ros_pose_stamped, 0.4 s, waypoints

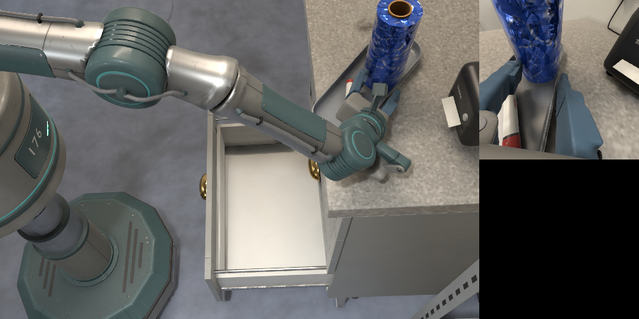R 866 81 896, 50 75 -43, 75 -62 -21, 61. Camera 618 -501 1721, -6 48 -87, 100 -2 -8
pose: {position: {x: 0.8663, y: 0.0809, z: 0.8964}, orientation: {x: -0.787, y: -0.309, z: -0.439, w: 0.304}}
gripper: {position: 0.0610}

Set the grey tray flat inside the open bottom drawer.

pose: {position: {x: 0.8602, y: 0.0725, z: 0.8966}, orientation: {x: -0.787, y: -0.309, z: -0.439, w: 0.304}}
gripper: {position: 0.0490}
